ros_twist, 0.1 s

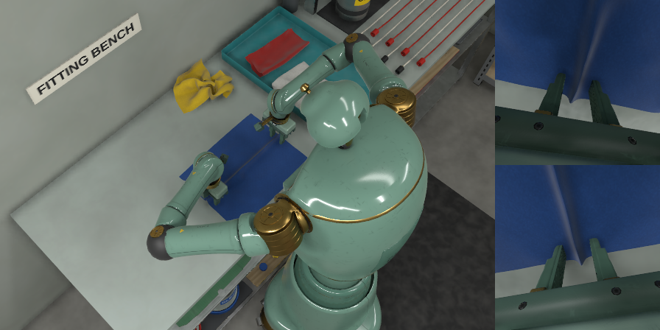R 444 -156 774, 0 0 -100, 100 1 0, 34. L 441 171 774, 0 0 -100, -100 -1 0, 34. Base. Camera -160 648 2330, 34 -36 -87, -72 -69 1

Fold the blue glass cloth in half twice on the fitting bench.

right_twist: {linear: {x: 0.000, y: 0.000, z: 0.000}, angular: {x: 0.00, y: 0.00, z: 0.00}}
right_gripper: {position: 0.031}
left_twist: {linear: {x: 0.000, y: 0.000, z: 0.000}, angular: {x: 0.00, y: 0.00, z: 0.00}}
left_gripper: {position: 0.031}
cmd_vel: {linear: {x: 0.000, y: 0.000}, angular: {z: 0.00}}
